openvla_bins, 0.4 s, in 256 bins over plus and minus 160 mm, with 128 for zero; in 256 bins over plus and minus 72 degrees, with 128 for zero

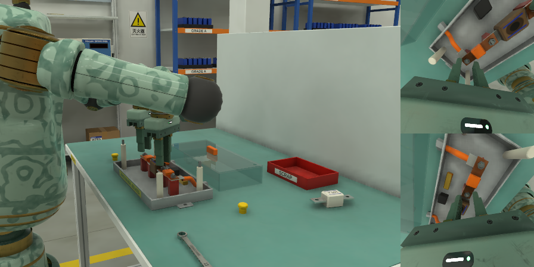R -102 72 1068, 0 97 22, -45 20 -87, 26. L -173 41 1202, 0 97 22, -44 20 -87, 26. Base. Camera 392, 0 -97 -22

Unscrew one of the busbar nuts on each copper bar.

128 140 131 128 185 141 60 128 139 131 128 185 141 60 128 128 128
